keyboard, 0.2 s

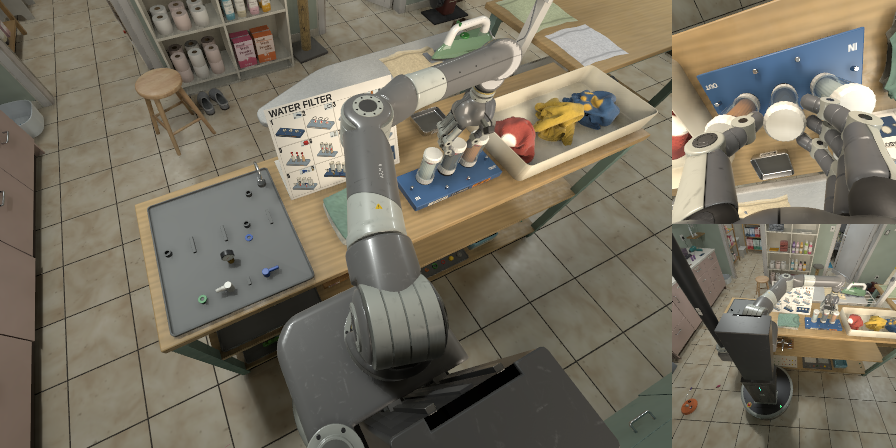R 386 734 720, 0 100 0, -99 0 -14, 57, tips 0 -40 176, 30 30 177, 0 41 179, -30 30 177. Base. Head -26 60. Camera 894, 0 87 50, 100 0 0

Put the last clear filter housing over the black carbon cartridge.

> d1 z9 thumb 0 -4 0 index 0 7 1 middle 0 3 0 ring 0 7 1
